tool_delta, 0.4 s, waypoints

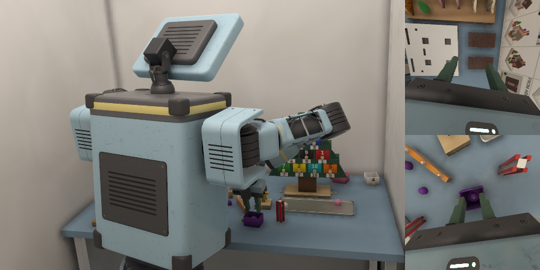R 122 704 1414, 13 96 23, 89 -1 -46, 30. L -141 573 1633, -28 95 14, 45 0 89, 62. Base. Camera 765, -2 28 96, 100 8 0

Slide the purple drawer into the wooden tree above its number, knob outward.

R501496494495502520500 L499500501 B500500500
